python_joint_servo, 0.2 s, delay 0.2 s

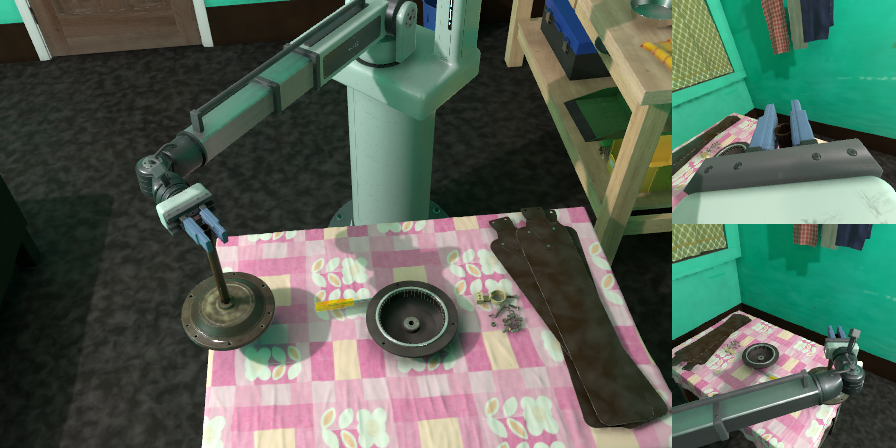R joints -7 94 120 213 -91 73 -85, 913 313 342, 17 98 0, 98 -17 0, 21. Camera 1347 1048 1252, -48 -48 -74, -66 75 -5
arm.servo_j([-0.119, 1.646, 0.120, 0.213, -1.590, 1.278, -1.492])
arm.gripper.move(0.021)

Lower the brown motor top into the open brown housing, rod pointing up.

arm.servo_j([-0.128, 1.663, 0.118, 0.210, -1.606, 1.270, -1.473])
arm.gripper.move(0.000)
